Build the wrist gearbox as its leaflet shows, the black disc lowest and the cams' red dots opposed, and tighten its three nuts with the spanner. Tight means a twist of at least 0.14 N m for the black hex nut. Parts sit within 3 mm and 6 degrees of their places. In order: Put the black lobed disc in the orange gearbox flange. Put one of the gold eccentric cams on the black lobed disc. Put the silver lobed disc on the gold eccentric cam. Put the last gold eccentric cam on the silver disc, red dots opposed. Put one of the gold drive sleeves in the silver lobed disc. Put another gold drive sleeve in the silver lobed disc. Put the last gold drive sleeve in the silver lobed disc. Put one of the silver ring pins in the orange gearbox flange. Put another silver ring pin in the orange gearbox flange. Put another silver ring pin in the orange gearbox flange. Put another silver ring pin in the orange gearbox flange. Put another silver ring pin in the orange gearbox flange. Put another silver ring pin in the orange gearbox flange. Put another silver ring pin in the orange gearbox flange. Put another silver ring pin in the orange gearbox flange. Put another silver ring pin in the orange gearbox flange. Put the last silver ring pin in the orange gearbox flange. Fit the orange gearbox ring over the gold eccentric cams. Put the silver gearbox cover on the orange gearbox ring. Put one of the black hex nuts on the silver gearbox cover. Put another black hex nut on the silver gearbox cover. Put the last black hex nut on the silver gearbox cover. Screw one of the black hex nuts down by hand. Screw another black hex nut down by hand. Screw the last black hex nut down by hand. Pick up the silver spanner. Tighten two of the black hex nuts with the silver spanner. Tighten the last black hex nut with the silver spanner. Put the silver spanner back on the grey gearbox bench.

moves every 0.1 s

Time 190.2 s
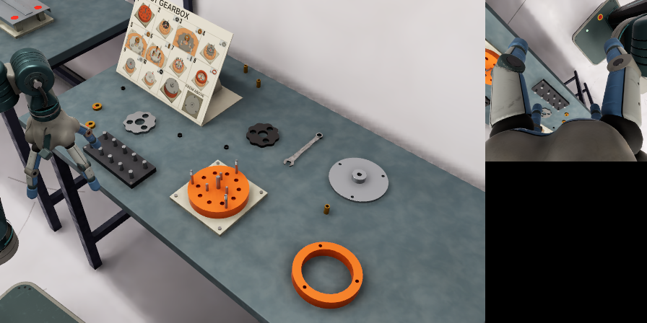C547 R402715452500600500419500558161t500407658i593500658m500593658r407500658e339665419

hold
R500497500
R500490500e500491500
R500482500e500482500
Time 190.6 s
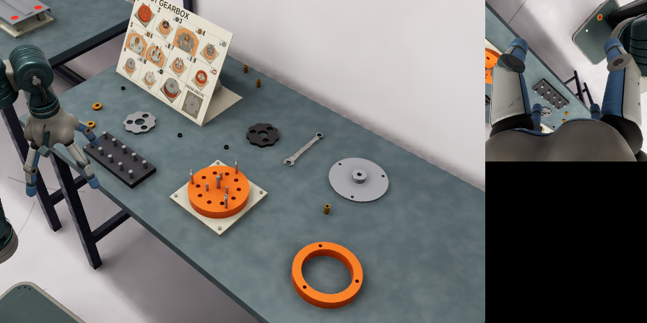C547 R402712452500600500419500558161t500407658i593500658m500593658r407500658e340664419

R500476500e500477500
R500476500e500478500
R500478500e500479500
R500485500e499480499
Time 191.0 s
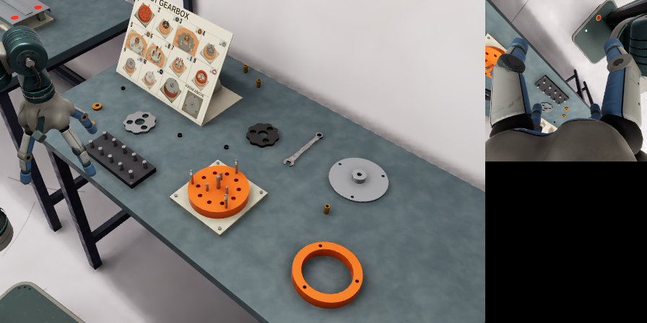C547 R402702452500600500419500558161t500407658i593500658m500593658r407500658e340655419

R500493500
hold
hold
hold
hold
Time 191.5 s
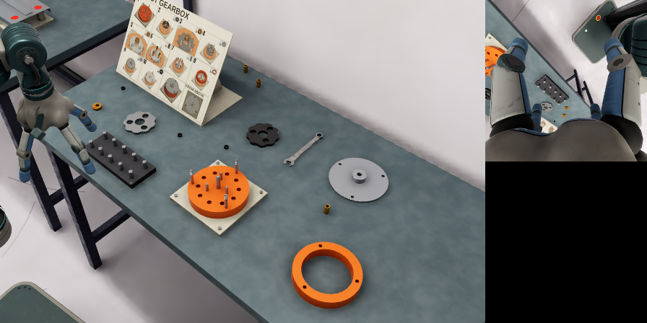C547 R402701452500600500419500558161t500407658i593500658m500593658r407500658e339652419

B500500499
B501500493
B503500483
B505500470
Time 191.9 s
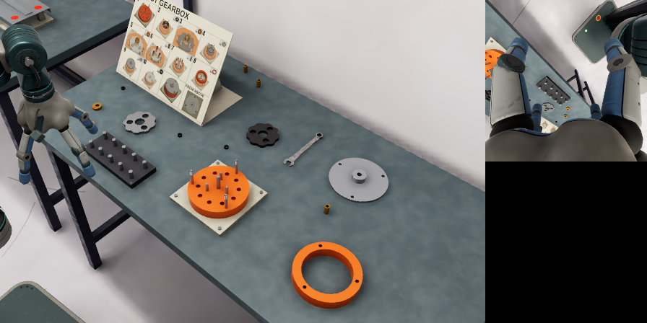C547 R403701449500600500421500561161t500407658i593500658m500593658r407500658e340652419

B507500459
R500500499 B509500449
B510499441
B511499434
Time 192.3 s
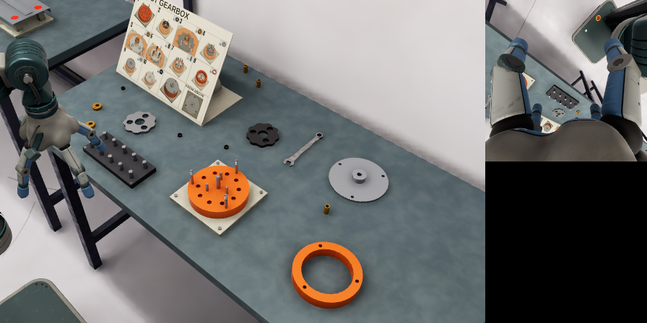C547 R408701436500600500432500573161t500407658i593500658m500593658r407500658e340652417

B512499430
B513499427
B513499424
R500500499 B513499423
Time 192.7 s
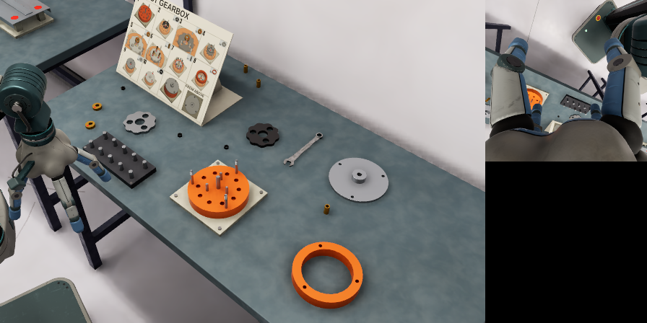C547 R410702418500600500450500587161t500407658i593500658m500593658r407500658e340652414

B513499425
B513499429
B512499434
B510499441
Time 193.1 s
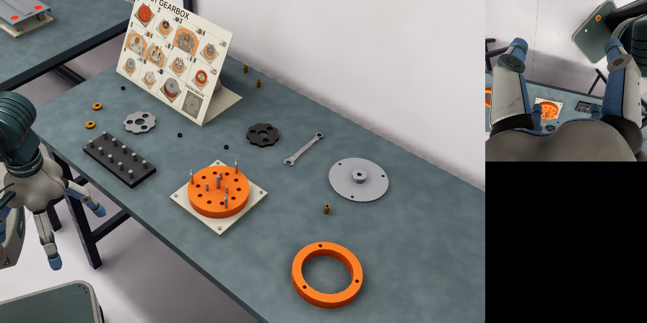C547 R409702400500600500470500595161t500407658i593500658m500593658r407500658e340652412

B509499450
R500500501 B507500459
B505500470
B503500481
